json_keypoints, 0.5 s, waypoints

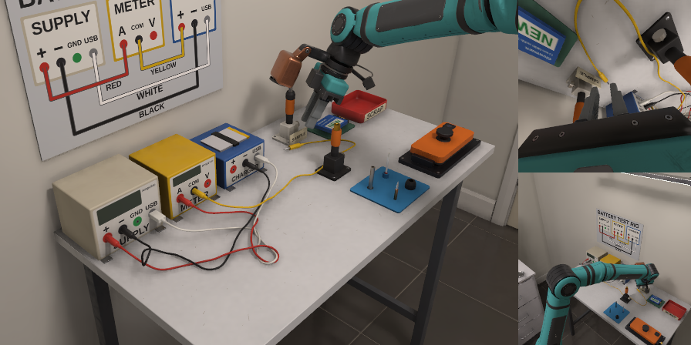R 709 -325 75, 32 24 -92, -61 79 0, 21. Camera 320 771 658, 36 -77 -53, -90 -43 1
{"arm": {"points": [670.6, -354.6, 184.6, 721.2, -341.6, 74.7, 696.2, -309.2, 74.6]}}

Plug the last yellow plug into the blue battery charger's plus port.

{"arm": {"points": [667.7, -400.7, 164.4, 713.5, -374.4, 54.7, 680.8, -349.6, 54.6]}}
